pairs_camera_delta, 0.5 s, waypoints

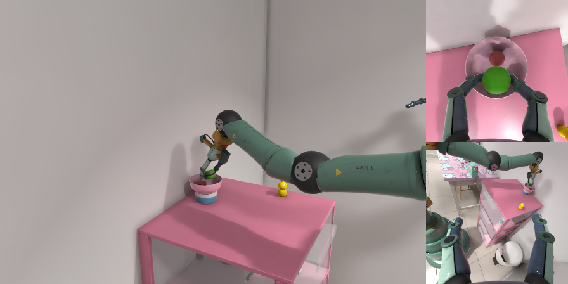R 546 -72 875, -82 52 -23, -52 -51 68, 83, tips 0 -50 96, 0 49 97. L -11 87 949, -29 78 56, 71 -22 67, 27, tips 0 19 97, 0 -19 97. Camera 436, -2 -96 -28

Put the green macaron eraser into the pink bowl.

R: position x=+0 y=+0 z=+0 | L: position x=+0 y=+28 z=+9 grip=-16 thumb thumb_x=+0 thumb_y=-7 thumb_z=-2 index index_x=+0 index_y=+8 index_z=-2
